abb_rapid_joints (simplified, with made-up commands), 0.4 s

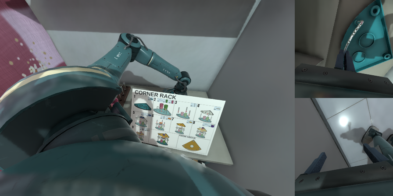R joints -15 25 -39 33 -133 9 -34, 32 -377 443, 1 -3 -100, -53 85 -3, 110. L joints 95 46 -124 90 -86 60 -3, 486 280 879, 0 0 -100, 71 71 0, 4. Torso joints 455. Base. Head 52 46. Camera 79 63 1384, 43 55 -72, 78 -62 0
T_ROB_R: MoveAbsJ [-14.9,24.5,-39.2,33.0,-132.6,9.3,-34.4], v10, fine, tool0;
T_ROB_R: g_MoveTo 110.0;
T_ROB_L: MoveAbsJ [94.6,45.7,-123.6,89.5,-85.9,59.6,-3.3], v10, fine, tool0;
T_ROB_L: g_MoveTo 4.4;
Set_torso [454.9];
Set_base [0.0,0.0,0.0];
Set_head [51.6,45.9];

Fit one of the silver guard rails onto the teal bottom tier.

T_ROB_L: MoveAbsJ [93.7,45.2,-123.6,88.8,-86.1,59.0,-3.4], v20, fine, tool0;
T_ROB_L: g_MoveTo 0.0;
Set_base [-0.3,-0.1,0.0];
